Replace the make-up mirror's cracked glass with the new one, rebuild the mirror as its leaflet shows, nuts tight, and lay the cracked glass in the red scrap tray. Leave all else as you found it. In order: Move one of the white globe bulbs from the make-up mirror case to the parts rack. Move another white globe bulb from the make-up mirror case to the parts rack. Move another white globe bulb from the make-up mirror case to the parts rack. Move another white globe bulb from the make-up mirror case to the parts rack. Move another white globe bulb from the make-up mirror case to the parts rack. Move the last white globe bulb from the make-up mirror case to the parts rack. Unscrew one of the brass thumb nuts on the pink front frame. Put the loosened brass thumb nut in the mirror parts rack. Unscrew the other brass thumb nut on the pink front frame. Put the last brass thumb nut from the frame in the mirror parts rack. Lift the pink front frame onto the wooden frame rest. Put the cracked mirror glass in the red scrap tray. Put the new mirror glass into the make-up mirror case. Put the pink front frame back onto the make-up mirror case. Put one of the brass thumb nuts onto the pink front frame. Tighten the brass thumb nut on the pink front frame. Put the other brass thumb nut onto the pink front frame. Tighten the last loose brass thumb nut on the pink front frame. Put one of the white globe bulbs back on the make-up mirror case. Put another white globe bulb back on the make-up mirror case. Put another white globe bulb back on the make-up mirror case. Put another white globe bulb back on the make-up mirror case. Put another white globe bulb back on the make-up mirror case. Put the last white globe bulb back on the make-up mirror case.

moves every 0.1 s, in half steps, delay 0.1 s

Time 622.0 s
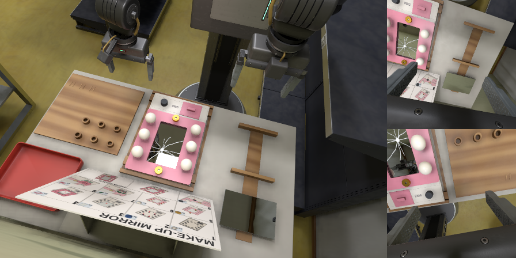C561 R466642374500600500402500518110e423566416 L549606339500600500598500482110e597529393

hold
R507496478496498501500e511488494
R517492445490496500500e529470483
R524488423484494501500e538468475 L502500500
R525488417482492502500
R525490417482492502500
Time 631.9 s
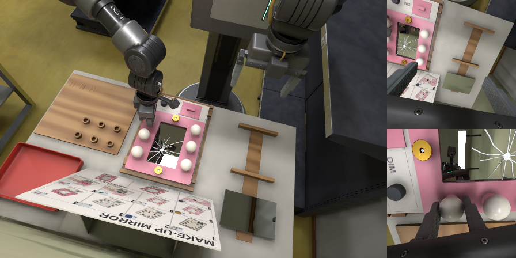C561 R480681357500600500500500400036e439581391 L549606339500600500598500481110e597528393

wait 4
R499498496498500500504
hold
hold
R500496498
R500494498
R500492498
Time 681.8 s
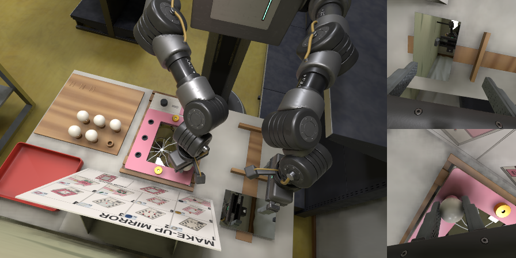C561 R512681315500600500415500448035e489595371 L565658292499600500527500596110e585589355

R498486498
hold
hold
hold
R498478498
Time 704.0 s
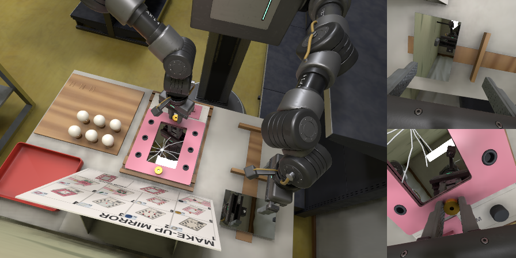C561 R502684360500600500415500553031e458576382 L565658292500600500527500596110e585589355

R500498502500500500500
hold
hold
hold
hold
hold
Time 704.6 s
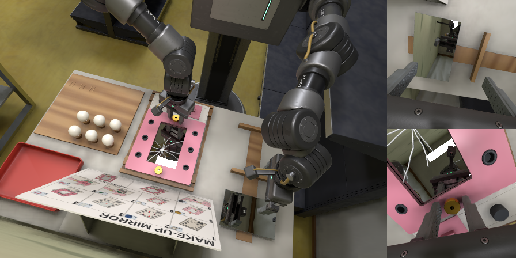C561 R502683361500600500415500552036e458576382 L565658292499600500527500596110e585589355

hold
R500500500500522500500
R500500500500548500500
R500500500500576500500
R500498500500596500500
R500498500500606500500
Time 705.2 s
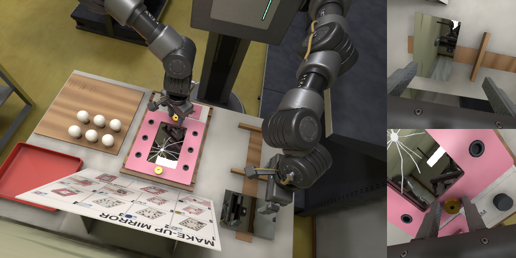C561 R502683361500600500445499583036e456579382 L565658292499600500527501596110e585589355

R500500500500608500500
R500500502500608500500e494512499
R500500502500608500500
R502500500500606500500
R500500500500606502500
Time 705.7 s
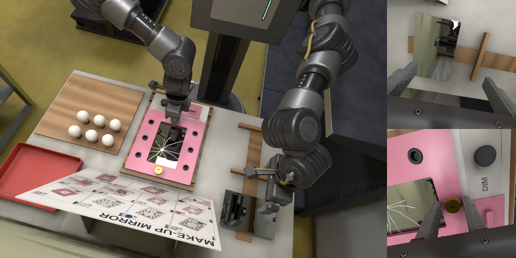C561 R502683361500600501541499591036e453583382 L565658292499600500527501596110e585589355

R500500500500606500500e496510501
R500500502500608500500
R500500502500608500500
R500500500500608500500
R500500500500608500500
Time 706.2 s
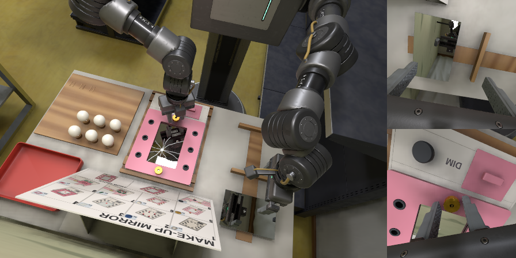C561 R502683361501600500599499513036e451587382 L565658292499600500527501596110e585589355

R500500500500606502500e500508498
R500500502500608502500
R500500500500608500500
R500500500500608500500
R500502500500608500500e502502498
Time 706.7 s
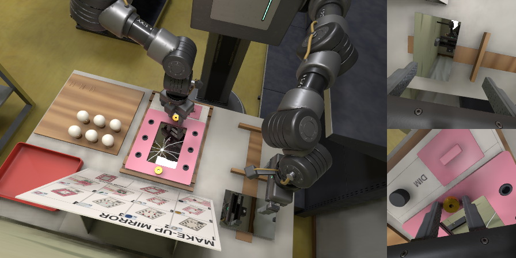C561 R502683361501600500564500423036e450591382 L565658292499600500527501596110e585589355

R502502500500608500500e508484498
R502498500500608500500
R500498502500606500500
R498500502500608500500e496510501
R498502500500608500500e504494499
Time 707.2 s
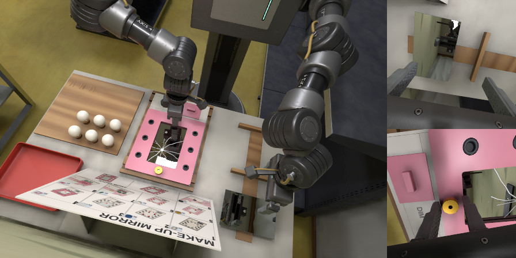C561 R502684361500600500469500405036e450590382 L565658292499600500527501596110e585589355

R502500500500608500500e506486499
R502498502500608500500
R500500502500604500500
R498500500500586500500
R500500498500562500500e498504500
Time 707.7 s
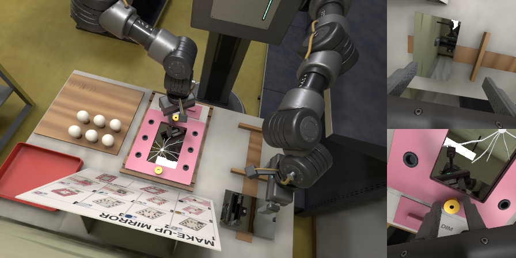C561 R502684361500600500404500473036e450591382 L565658292499600500527501596110e585589355

R500500500500532500500
R502500502500510500500
hold
R500500500
R498500500500500500464
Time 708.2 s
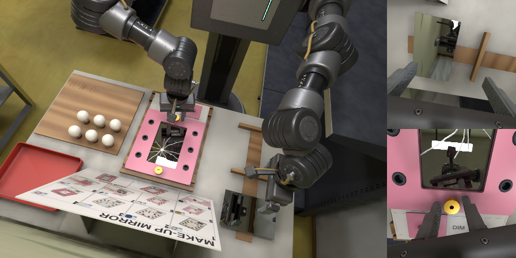C561 R502684361500600500400500494036e450591382 L565658292499600500527501596110e585589355

hold
hold
hold
hold
hold
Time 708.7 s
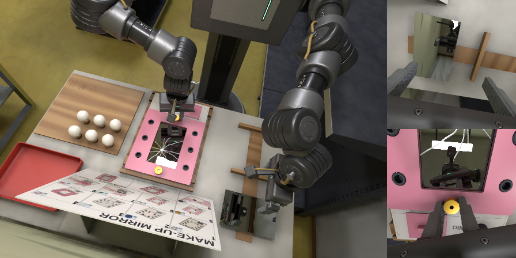C561 R502684361500600500400500495025e450591382 L565658292499600500527500596110e585589355

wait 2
R500500500500476500500
R500500500500450500500
R500500500500424500500e506488499
R500500498500404500500
R500500498500396500500
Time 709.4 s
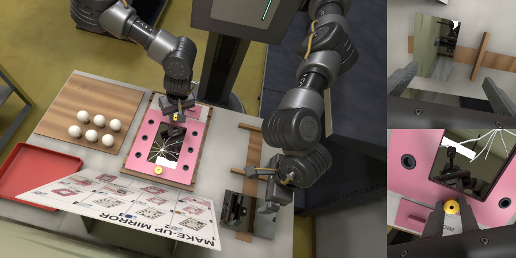C561 R502684361500600500417500444025e451589382 L565658292500600500527501596110e585589355

R500498498500394500500e506484501
R500498498500394500500
R500498498500390500500
R500498498500392500500e508484500
R500498498500394500500
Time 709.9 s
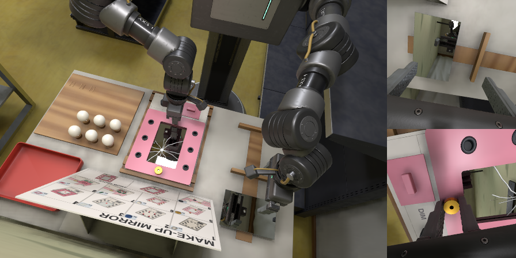C561 R502684361500600500503500400025e452586382 L565658292499600500527501596110e585589355

R500498498500392500500
R500498498500390500500e509482502
R500498498500392500500
R500498498500392500500
R499496496500392500500
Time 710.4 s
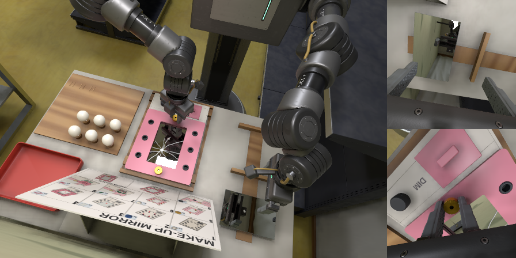C561 R502684361501600500586500450025e454582382 L565658292499600500527501596110e585589355

R499496496500392500500e510480500
R499496496498392500500
R499496496498392500500
R499496496498392500500e511480502
R501496496498392498500
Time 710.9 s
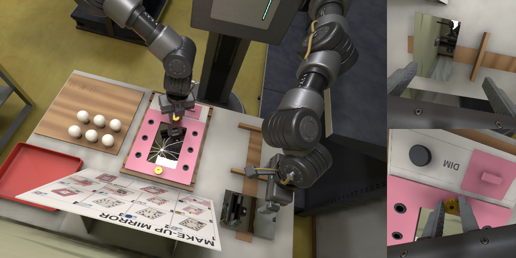C561 R502684361500600501588500547025e456578382 L565658292500600500527501596110e585589355

R501496496500394500500
R501496496500392500500e498502500
R502496498500392498500
R502496498500392498500
R502494498500394498500e500496502
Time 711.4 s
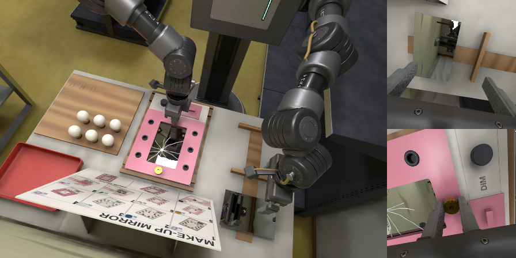C561 R502684361500600501507500600025e457577382 L565658292500600500527500596110e585589355

R502494498500392500500e494502501
R502494498500394500500
R502494498500396498500
R502494498500414500500
R502494498500440500500
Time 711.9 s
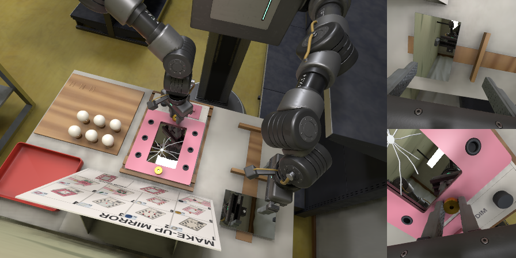C561 R502684361499600500423499564025e458576382 L565658292500600500527501596110e585589355

R502494498500468500500
R502494498500488500500
hold
hold
R502494500500502500515
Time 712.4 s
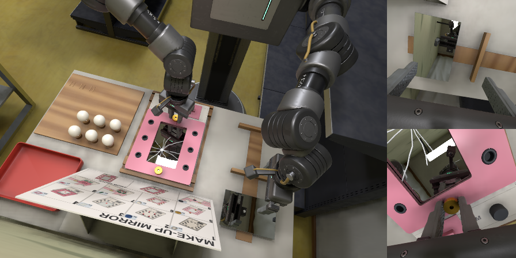C561 R502684361500600500415499552025e458576382 L565658292500600500527500596110e585589355

R502494500500502500511
hold
hold
hold
hold
hold
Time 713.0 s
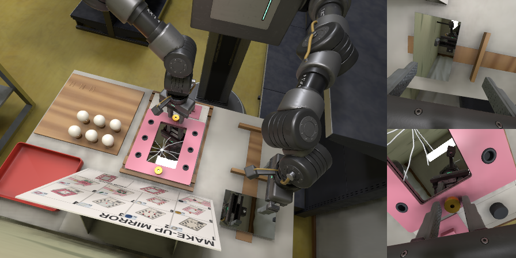C561 R502683361500600500415499553036e458575382 L565658292499600500527500596110e585589355

R500500500
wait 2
R500500500500522500500
R500500500498548500500e498502500
R500500500498576500500
R500500500500596500500
R500500500500604500500
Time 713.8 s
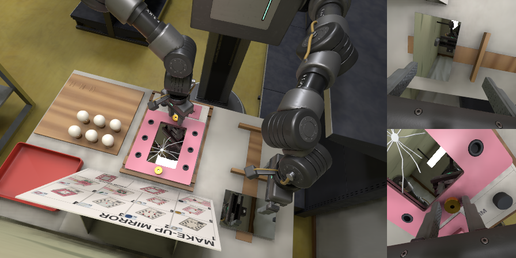C561 R502683361499600500445500583036e457577382 L565658292499600500527501596110e585589355

R500500500500608500500e492512500
R500500500500608500500
R500502500500606500500
R500502500500608500500e492512500
R500500500498608500500
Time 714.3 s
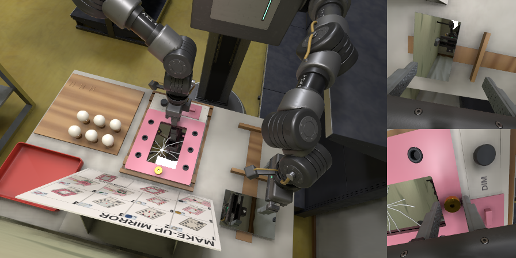C561 R502683361500600501541499591036e454581382 L565658292499600500527501596110e585589355

R500498500498606500500
R500500502500606500500
R500500500500608500500
R500500500500608500500e496510499
R500500500500608500500
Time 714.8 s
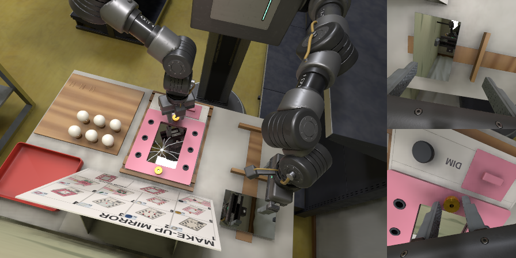C561 R501683360500600500599500514036e452585382 L565658292500600500527501596110e585589355

R502500500500608500500
R500500500500608500500
R500500500500608500500e496510501
R500500500500608500500
R500500502500606500500
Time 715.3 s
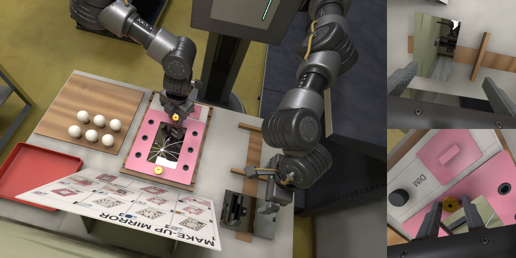C561 R501683360500600500563500423036e451589382 L565658292500600500527500596110e585589355

R500500502500606500500e498508498
R500500502500608500500e506490499
R502500500500608500500e506488499
R500500500500608500500
R500500500500608500500
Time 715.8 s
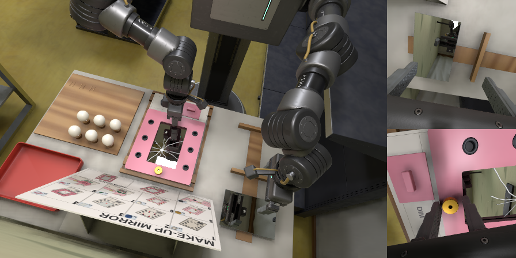C561 R502683361500600499469499405036e451589382 L565658292499600500527501596110e585589355

R498500500500608500500e498506500
R500500500500608500500e504486501
R502500502500604500500
R502500502500584500500e498502500
R500500500500562500500
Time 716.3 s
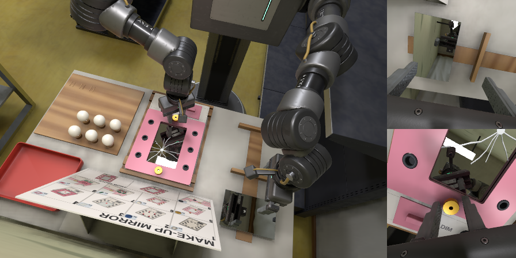C561 R502683361499600500404499473036e451589382 L565658292499600500527501596110e585589355

R498500500500532500500
hold
R500500502500502498500
hold
hold
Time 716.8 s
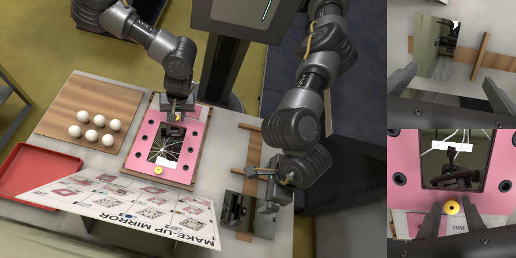C561 R502683361500600499400500495036e450590382 L565658292499600500527501596110e585589355

R500500500500498500464
hold
hold
hold
hold
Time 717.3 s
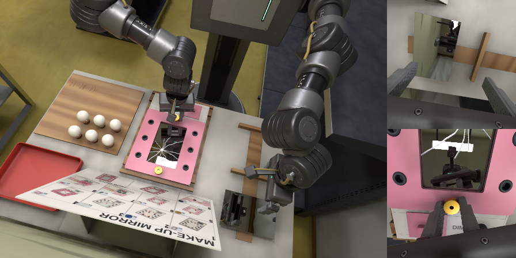C561 R502684361500600499400500494025e450590382 L565658292500600500527500596110e585589355

hold
R502500500500478502500
R502500500500452502500
R502500500500424500500e506486499
R502500500500404500500
R500500500500394500500
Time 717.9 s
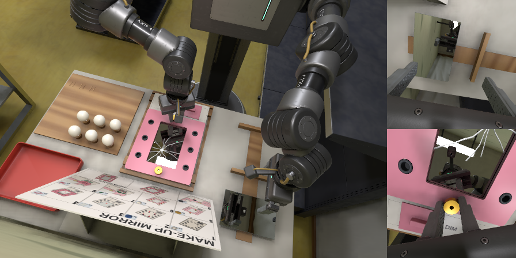C561 R502684361500600500412500453025e451588382 L565658292500600500527501596110e585589355

R500498500500392500500
R500498498500394500500e508482500
R500498498500392500500
R500498498500392500500
R500498498500392500500e508482500
